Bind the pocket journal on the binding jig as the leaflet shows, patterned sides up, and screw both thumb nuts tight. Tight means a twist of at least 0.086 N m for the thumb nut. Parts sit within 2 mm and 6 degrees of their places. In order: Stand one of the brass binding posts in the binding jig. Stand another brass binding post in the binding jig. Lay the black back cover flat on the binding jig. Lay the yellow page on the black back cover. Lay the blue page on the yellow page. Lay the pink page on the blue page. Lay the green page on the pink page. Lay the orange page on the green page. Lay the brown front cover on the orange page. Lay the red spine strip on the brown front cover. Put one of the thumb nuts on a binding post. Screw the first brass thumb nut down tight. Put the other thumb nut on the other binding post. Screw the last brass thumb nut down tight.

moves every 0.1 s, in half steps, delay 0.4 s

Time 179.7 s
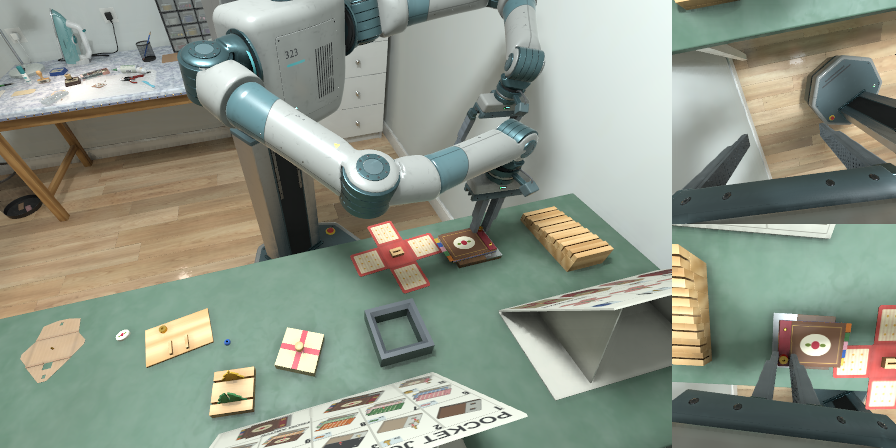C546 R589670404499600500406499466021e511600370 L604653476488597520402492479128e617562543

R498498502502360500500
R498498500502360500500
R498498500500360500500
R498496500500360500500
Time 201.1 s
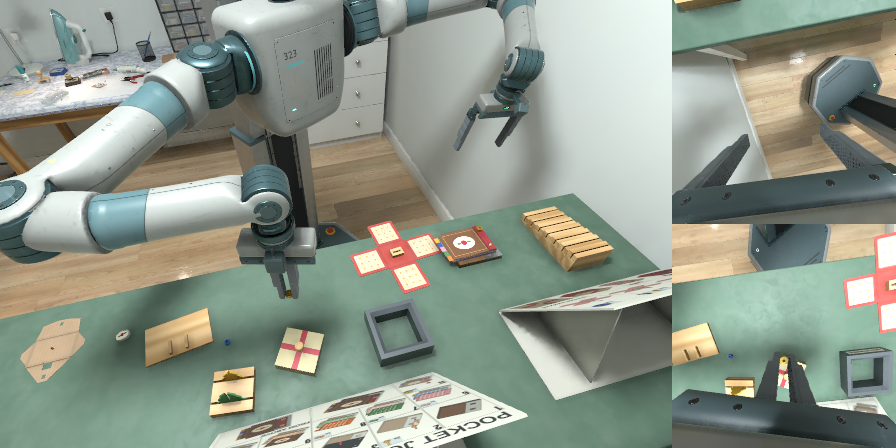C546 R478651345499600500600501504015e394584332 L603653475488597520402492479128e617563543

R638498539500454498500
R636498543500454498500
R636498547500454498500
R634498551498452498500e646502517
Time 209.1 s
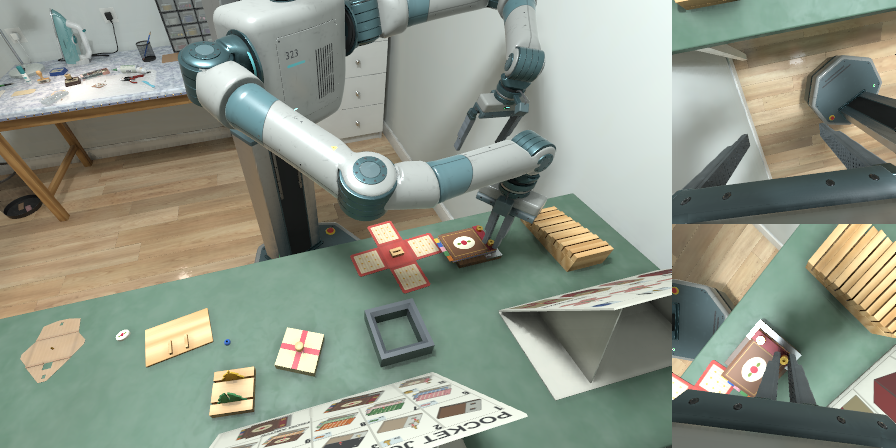C546 R593669391500600499559500419015e510601369 L604653476488597520402492479128e617562543

R496500500500640500500
R496500500500640500500
R494498500500640500500
R494498500500640500500
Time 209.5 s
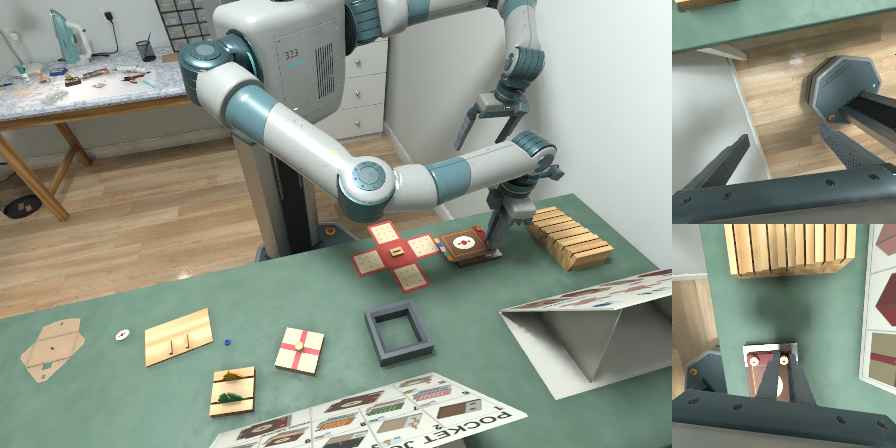C546 R593669391500600500485500401015e510605370 L604653476488597520402492479128e617562543

R494498500500640500500e504528518
R494498500500640502500
R496500500500640502500
R496500500500640502500
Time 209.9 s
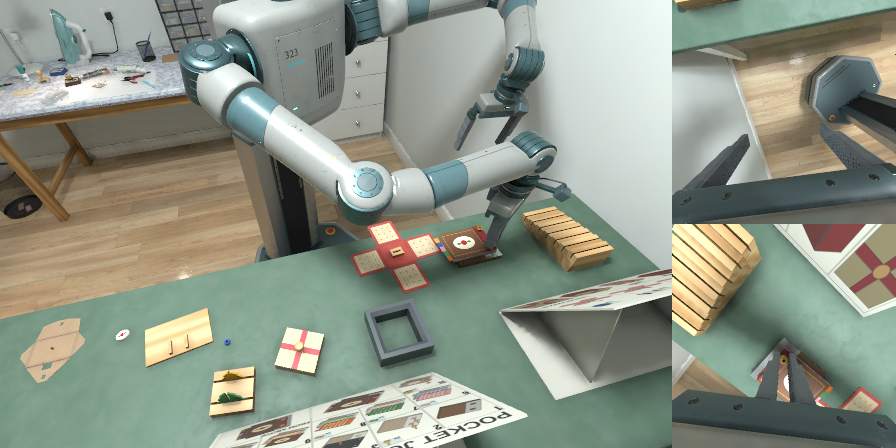C546 R593669391500600500419500441015e509608372 L604653476488597520402492479128e617562543

R496500502500640500500
R496498502500634500500
R496498502500596500500
R496498502502554500500
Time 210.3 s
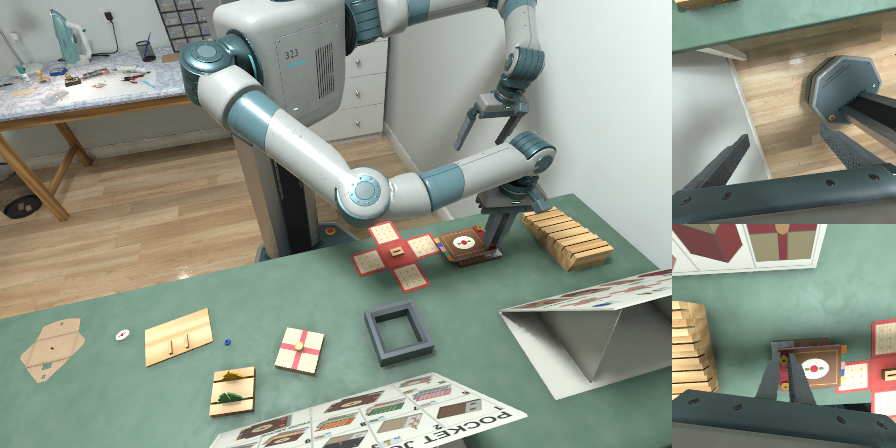C546 R592669391500600500401500515015e509613374 L604653476488597520402492479128e617562543

hold
hold
hold
hold
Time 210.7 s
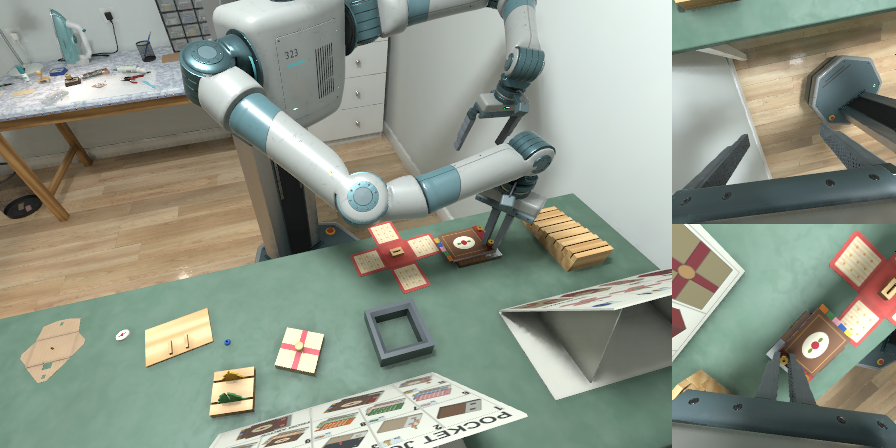C546 R592669391500600500432500573015e509616376 L604653475488597520402492479128e617562543

R496498500500500502514
R496498500500500502506
hold
R498498500
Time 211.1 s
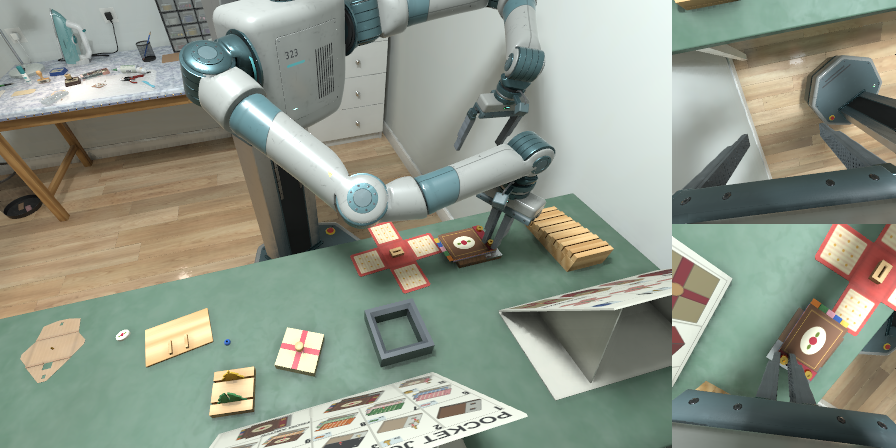C546 R592669391501600500436500577015e509617376 L604653476488597520402492479128e617562543

R498498502500476500500
R498498502500434498500
R498496500500396498500e504482492
R496498498500372500500
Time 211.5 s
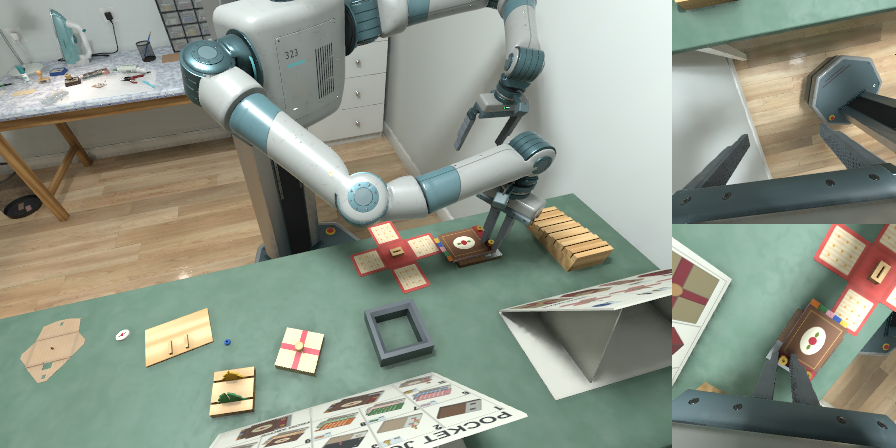C546 R592670391500600500436499577021e509616377 L604653476488597520402492479128e617562543

R496498498500364500500
R498498498500360500500
R498498500502360500500
R498496500502360500500
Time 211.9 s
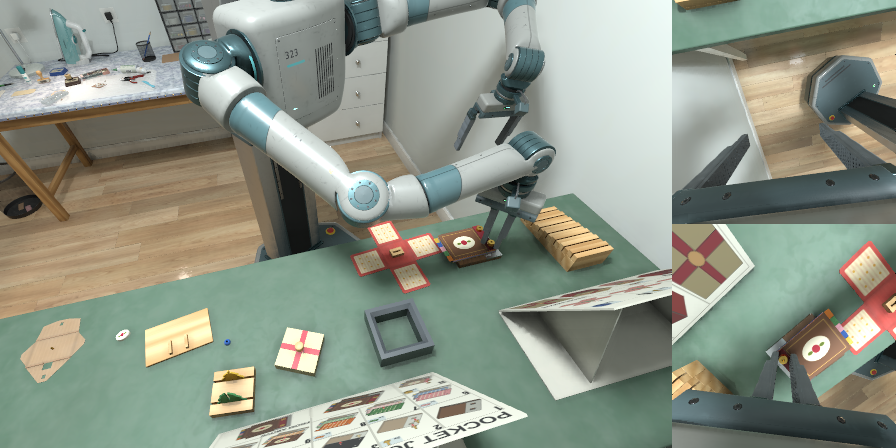C546 R592670391500600500409500541021e509614375 L604653476488597520402492479128e617562543

R498496500502360500500
R498496500500360500500
R498498500500360498500
R498498500500360498500e506484496
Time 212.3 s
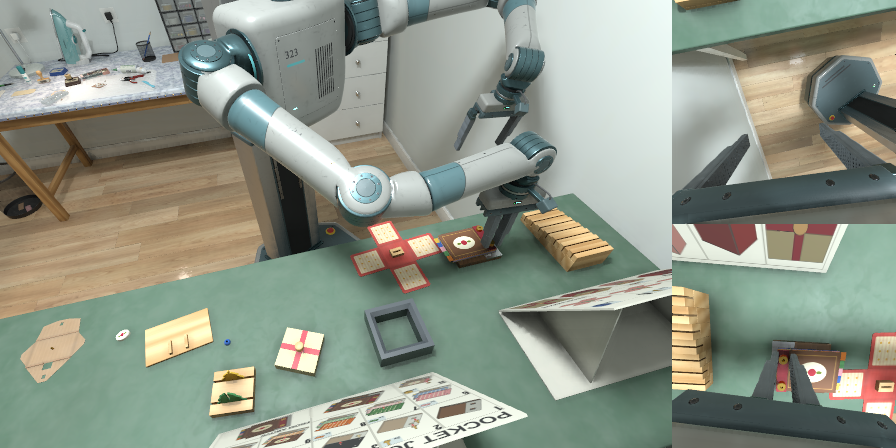C546 R592670391499600500407499464021e510609373 L604653476488597520402492479128e617562543

R498498500502360500500
R496498500500360500500
R496498500500360500500
R498496500500360500500
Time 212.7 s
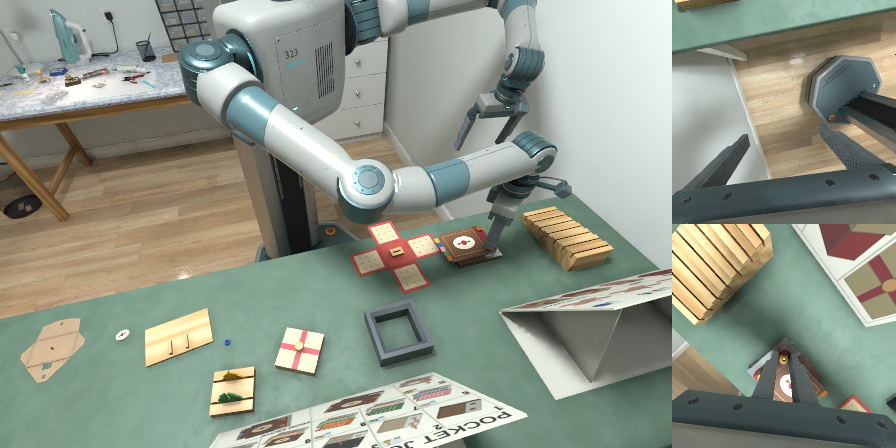C546 R592670391499600499459499409021e510605371 L604653476488597520402492479128e617562543

R498496502500360500500
R498498502502360500500
R496498502502360500500
R496498500502360500500
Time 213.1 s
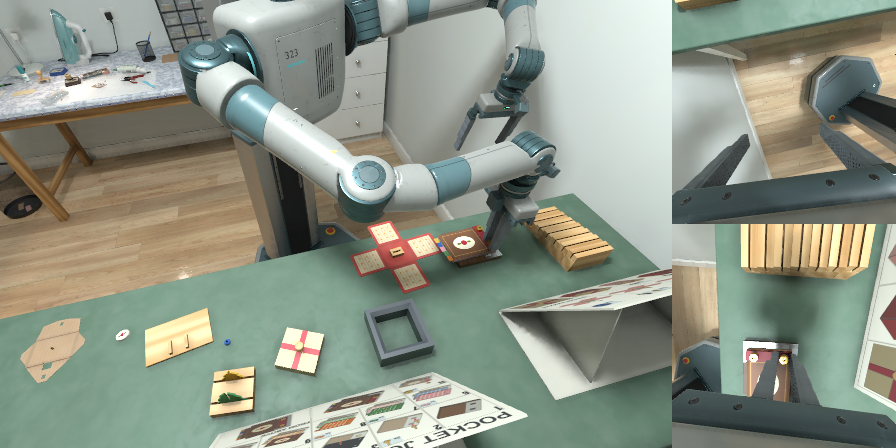C546 R592670391500600499536499407021e510602369 L604653476488597520402492479128e617562543

R496498502500360500500
R498496500500360500500e502492502
R498496502500360500500
R496498500500362500500
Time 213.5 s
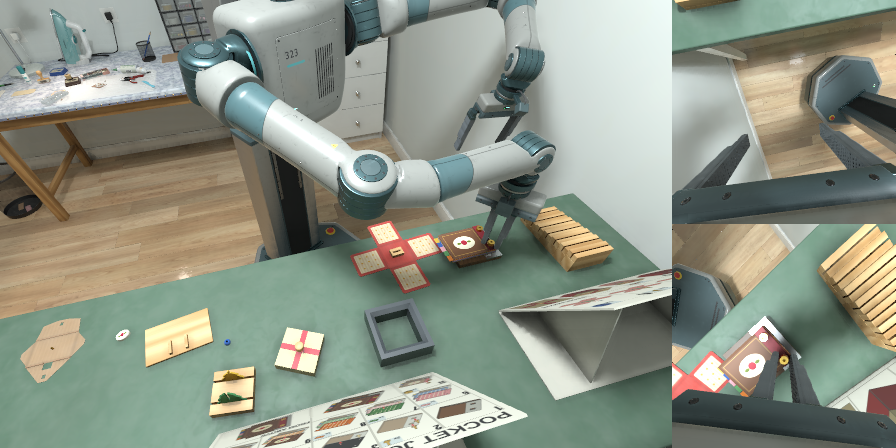C546 R592670391500600500591500459021e510599368 L604653476488597520402492479128e617562543

R496498500500360500500
R496498500500360500500
R496498500500360500500
R496498500500360500500
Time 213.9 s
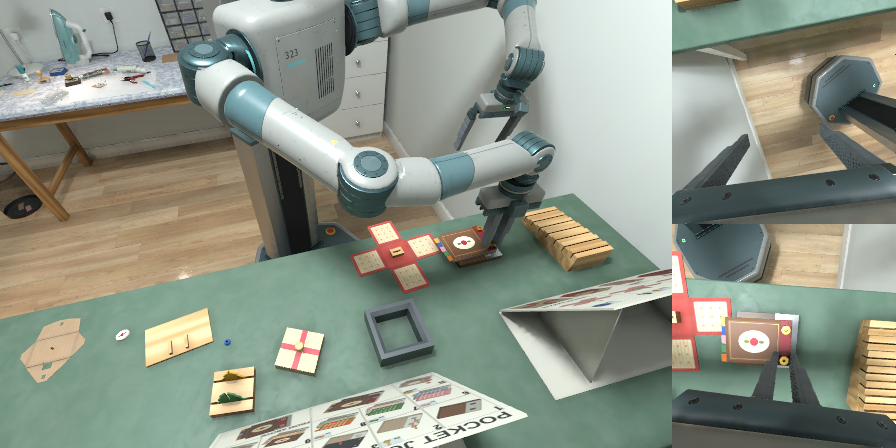C546 R593669391500600500593500536021e510597368 L604653476488597520402492479128e617562543

R496498500500384500500
R496496500500426500500
hold
R498498500500488500500
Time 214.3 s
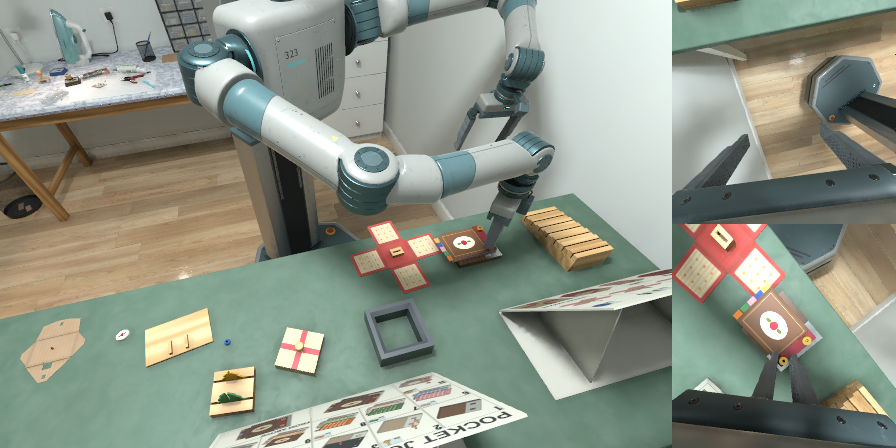C546 R592670391501600500541500591021e510595367 L604653476488597520402492479128e617562543

R498498500500496500489
hold
hold
hold
